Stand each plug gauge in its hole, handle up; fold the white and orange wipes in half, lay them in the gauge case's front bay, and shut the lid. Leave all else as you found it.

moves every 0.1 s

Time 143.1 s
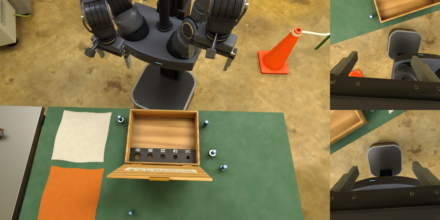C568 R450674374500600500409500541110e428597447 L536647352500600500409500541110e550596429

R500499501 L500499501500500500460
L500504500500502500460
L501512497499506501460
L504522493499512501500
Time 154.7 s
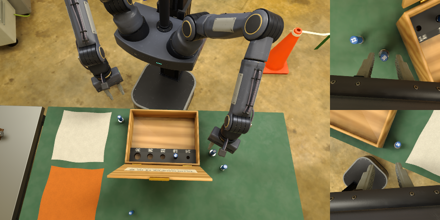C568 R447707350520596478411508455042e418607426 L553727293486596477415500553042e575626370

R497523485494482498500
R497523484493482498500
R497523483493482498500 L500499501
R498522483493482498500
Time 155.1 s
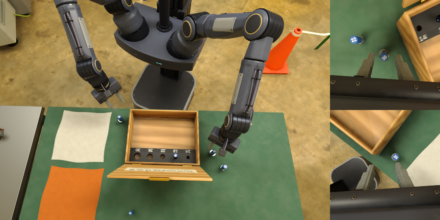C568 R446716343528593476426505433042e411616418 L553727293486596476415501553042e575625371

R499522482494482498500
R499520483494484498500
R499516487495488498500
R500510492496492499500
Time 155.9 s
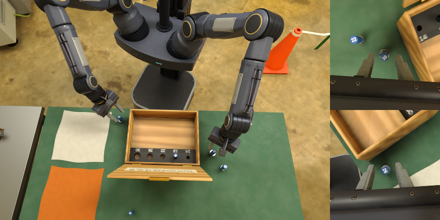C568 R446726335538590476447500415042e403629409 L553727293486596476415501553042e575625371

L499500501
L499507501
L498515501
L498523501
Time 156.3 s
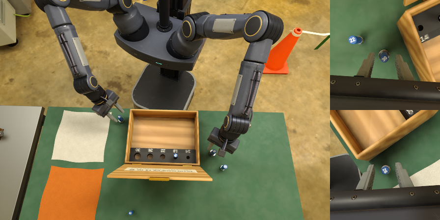C568 R446726335538590476447500415042e403629409 L553730293486596476415501553042e575627369

L499527501500500500460
L500522502500500500460
L500513501500500500460
hold
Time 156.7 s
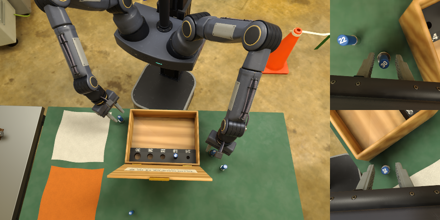C568 R446726335538590476447500415042e403629409 L553739293486596477415500553042e576631366

hold
L499498502500500500471
L499499502
hold
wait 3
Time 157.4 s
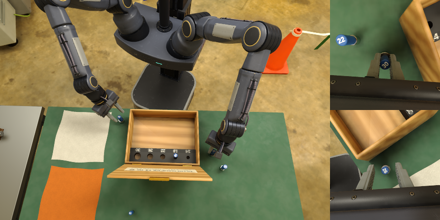C568 R446726335538590476447500415042e403629409 L553739293486596477415500553017e576632365

L499488501
L497475501e499489509
L491458501499500499500e495481514
L485449502
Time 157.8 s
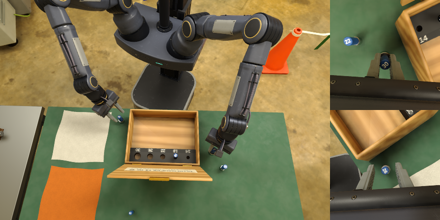C568 R446726335538590477447500415042e403629409 L550728293486596476415501553017e575627369

L478446501500500498500
L471450501
L461460501500500499500
L453469502
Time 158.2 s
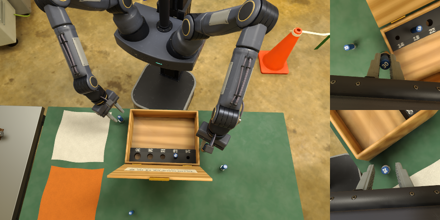C568 R446726335538590477447500415042e403629409 L537710293488596477415502553017e568618374

L448480502
L444488502
L443497501
L441500501
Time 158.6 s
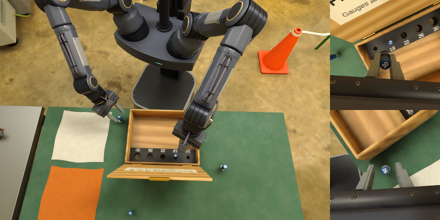C568 R446726335538590477447500415042e403629409 L515706293488597477415502553017e559617370

L442504501500500501500
L443506501e474512479
L445509501
L447509500
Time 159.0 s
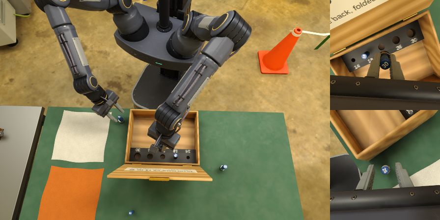C568 R446726335538590476447500415042e403629409 L492710293487597477415502553017e548621363

L445513499
L449517497499500501500
L452523495
L461526493
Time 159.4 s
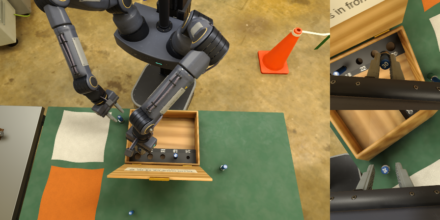C568 R445726335538590476447500415042e403629409 L471718291487596477415501553017e534628355

L473527495
L487522498
L497514501
L500509501
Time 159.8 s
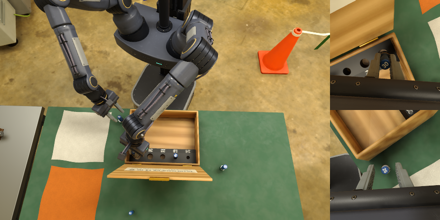C568 R445726335538590476447500415042e403629409 L466727290486596476415501553017e526635351

L501504501
L501503501
L500501501
L500501501
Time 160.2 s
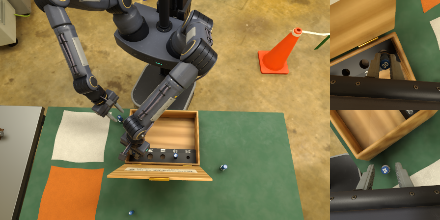C568 R445726335538590476447500415042e403629409 L466728290487596476415501553017e526635351

hold
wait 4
L501500501
L503503501
L504504501
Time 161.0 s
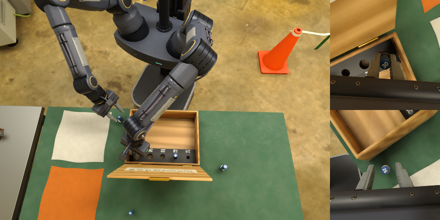C568 R445726335538590476447500415042e403629409 L466729290486596476415501553017e526636351

L502503500
L500502499
L499503499
L499503500
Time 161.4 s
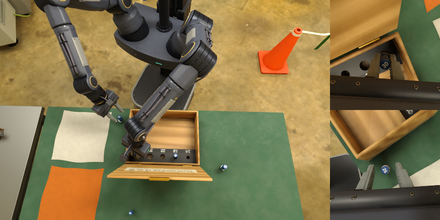C568 R445726335538590476447500415042e403629409 L466731289486596476415501553017e526637350

L500503501
L500504501
L501506501
L500504501
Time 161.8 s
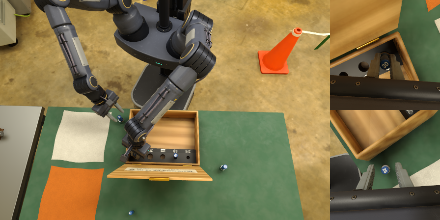C568 R445726335538590476447500415042e403629409 L466733289487596476415501553017e525638349

L500504501
L500503501
L501504501
L500505501500500501515
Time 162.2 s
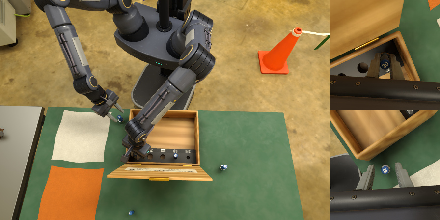C568 R445726335538590476447500415042e403629409 L466735289486596476415501553017e525639349

L500505501500500500510
L500504501
hold
hold
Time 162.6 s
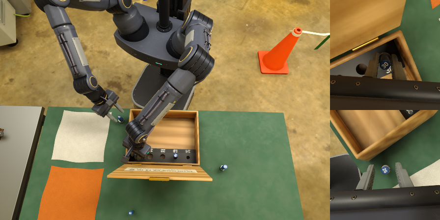C568 R445726335538590476447500415042e403629409 L466737289486596476415501553030e525640348

hold
hold
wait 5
L501500501
hold
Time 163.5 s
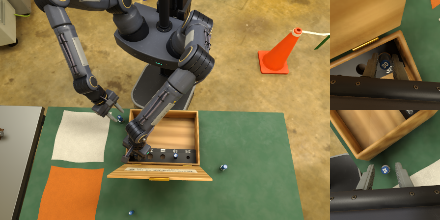C568 R445726335538590476447500415042e403629409 L466737289486596476415501553027e525640348

hold
hold
R501507501 L500490501
R501516501 L500479501
R500524502 L500469500
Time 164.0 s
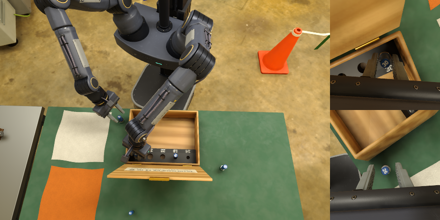C568 R446730335538590476447500415042e403630408 L466734289486596476415501553027e525638349

R499526503500500500460 L500466500e508489506
R499522502500500500460 L500469501
R500513501500500500460 L501478502
L500488501
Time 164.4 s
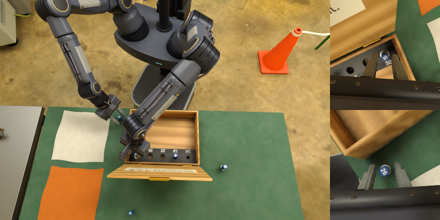C568 R445738335538590477447501415031e402635405 L466722289486596476415501553027e528633352

R500501501499500500469 L500495501
hold
hold
hold
hold
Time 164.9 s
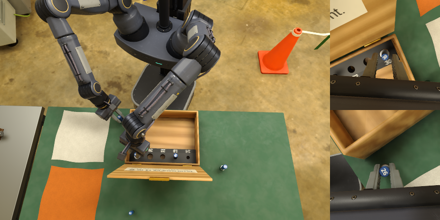C568 R445739335538590476447500415017e401635405 L466721289486596476415501553027e528633352

hold
hold
R501498501
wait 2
R500499501
hold
R500497501 L502499501500500500515
R500488500 L511498501500499500500
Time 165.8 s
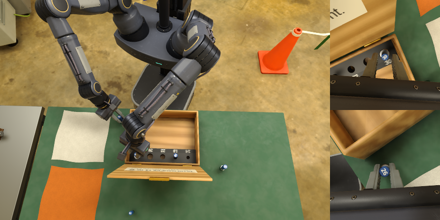C568 R445739335538590476447500415017e401635405 L467721289486596477415501553027e528633352

R501476498500502501500 L522496501500498501500
R502463491500507501500 L537494502500497501500
R504455484500512501500 L547494502500497500500
R506455476500516501500 L553495500500496500500
